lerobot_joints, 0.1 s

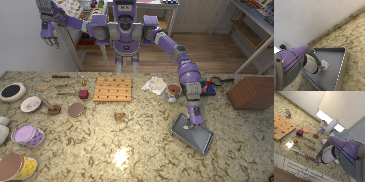R joints 117 114 -39 122 105 -92 21, 300 -433 207, 0 0 -100, 99 -12 0, 0, tips 14 39 125, 17 50 125, 6 44 67, -10 41 60. L joints 122 35 -86 42 72 -46 20, 785 350 23, 19 3 -98, -97 -13 -20, 0, tips 15 -38 125, 17 -51 125, 6 -45 64, -10 -43 57. Torso joints 332. Base. Camera 1003 16 694, -57 6 -82, 5 100 4
{"right_j1.pos": 117.2, "right_j2.pos": 113.9, "right_j3.pos": -38.8, "right_j4.pos": 121.8, "right_j5.pos": 105.3, "right_j6.pos": -92.0, "right_j7.pos": 20.9, "right_grip.pos": 0, "right_thumb_x.pos": 13.8, "right_thumb_y.pos": 39.3, "right_thumb_z.pos": 125.4, "right_index_x.pos": 17.1, "right_index_y.pos": 50.1, "right_index_z.pos": 125.2, "right_middle_x.pos": 6.4, "right_middle_y.pos": 43.7, "right_middle_z.pos": 66.7, "right_ring_x.pos": -10.2, "right_ring_y.pos": 41.3, "right_ring_z.pos": 59.5, "left_j1.pos": 122.0, "left_j2.pos": 35.0, "left_j3.pos": -85.5, "left_j4.pos": 41.5, "left_j5.pos": 71.5, "left_j6.pos": -45.7, "left_j7.pos": 20.0, "left_grip.pos": 0, "left_thumb_x.pos": 15.1, "left_thumb_y.pos": -37.6, "left_thumb_z.pos": 125.2, "left_index_x.pos": 17.1, "left_index_y.pos": -50.8, "left_index_z.pos": 125.5, "left_middle_x.pos": 6.4, "left_middle_y.pos": -44.5, "left_middle_z.pos": 63.7, "left_ring_x.pos": -9.7, "left_ring_y.pos": -42.6, "left_ring_z.pos": 56.7, "t1.pos": 332.5, "forward.pos": 0.0, "left.pos": 0.0, "turn_left.pos": 0.0}

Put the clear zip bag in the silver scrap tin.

{"right_j1.pos": 117.2, "right_j2.pos": 113.9, "right_j3.pos": -38.8, "right_j4.pos": 121.8, "right_j5.pos": 105.3, "right_j6.pos": -92.0, "right_j7.pos": 20.9, "right_grip.pos": 0, "right_thumb_x.pos": 14.7, "right_thumb_y.pos": 43.0, "right_thumb_z.pos": 124.8, "right_index_x.pos": 16.7, "right_index_y.pos": 50.7, "right_index_z.pos": 125.2, "right_middle_x.pos": 6.4, "right_middle_y.pos": 43.3, "right_middle_z.pos": 72.7, "right_ring_x.pos": -10.2, "right_ring_y.pos": 40.8, "right_ring_z.pos": 64.4, "left_j1.pos": 122.2, "left_j2.pos": 35.1, "left_j3.pos": -85.5, "left_j4.pos": 41.8, "left_j5.pos": 71.4, "left_j6.pos": -46.0, "left_j7.pos": 20.1, "left_grip.pos": 15, "left_thumb_x.pos": 15.1, "left_thumb_y.pos": -23.5, "left_thumb_z.pos": 124.2, "left_index_x.pos": 15.1, "left_index_y.pos": -70.5, "left_index_z.pos": 126.0, "left_middle_x.pos": 6.4, "left_middle_y.pos": -42.5, "left_middle_z.pos": 72.5, "left_ring_x.pos": -9.8, "left_ring_y.pos": -41.6, "left_ring_z.pos": 62.3, "t1.pos": 332.5, "forward.pos": 0.0, "left.pos": 0.2, "turn_left.pos": 0.0}
